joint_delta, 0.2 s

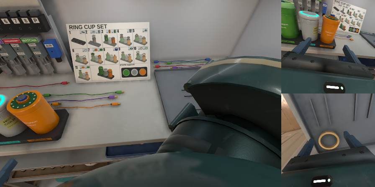R joints 92 142 -99 74 -90 82 -115, -83 -718 66, 0 0 -100, 74 -68 0, 98. L joints 48 72 -81 128 -55 -12 -62, 433 127 126, 65 -74 -18, -75 -66 0, 105. Torso joints 404. Base. Head -48 46. Camera 83 -60 483, 47 -52 -72, -74 -67 0

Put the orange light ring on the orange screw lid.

R513473490404502494435500 L500500500500500500500500 E500500
